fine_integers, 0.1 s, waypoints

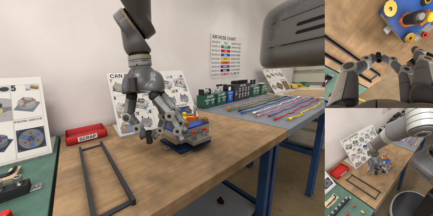R 332 332 90, -2 -4 -100, -45 -89 4, 11, tips 0 -19 175, 30 96 176, 0 16 177, -30 94 176. Base. Camera -57 367 241, 96 -19 -22, -21 -98 -6
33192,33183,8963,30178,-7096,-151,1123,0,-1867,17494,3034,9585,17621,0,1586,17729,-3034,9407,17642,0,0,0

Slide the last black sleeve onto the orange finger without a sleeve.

35064,25889,14380,29755,-8350,-239,0,0,-938,17173,3034,9551,17642,0,50,17131,-3034,9420,17675,-4,2,-3
